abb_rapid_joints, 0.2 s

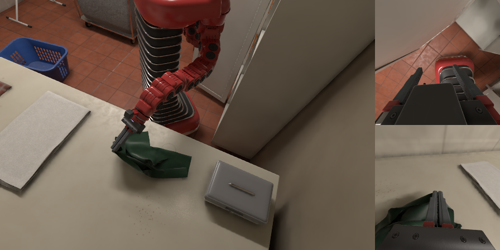R joints 105 28 22 9 -1 -21 -172, -505 -653 1026, -76 -37 -54, -43 90 0, 2. L joints -6 5 -33 36 -88 -39 -50, 407 169 697, 0 0 -100, 0 -100 0, 80. Torso joints 564. Camera -451 -1032 1750, 29 45 -84, 92 -38 12
T_ROB_R: MoveAbsJ [105.0,27.5,22.4,9.2,-1.3,-21.4,-172.4], vmax, fine, tool0;
T_ROB_R: g_MoveTo 1.7;
T_ROB_L: MoveAbsJ [-6.3,4.5,-33.2,36.0,-87.6,-39.0,-49.9], vmax, fine, tool0;
T_ROB_L: g_MoveTo 80.0;
Set_torso [564.0];

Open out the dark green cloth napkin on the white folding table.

T_ROB_R: MoveAbsJ [111.2,27.9,19.9,6.0,-2.0,-15.8,-172.9], vmax, fine, tool0;
T_ROB_R: g_MoveTo 2.8;
T_ROB_L: MoveAbsJ [-6.3,4.5,-33.3,36.0,-87.6,-38.9,-49.9], vmax, fine, tool0;
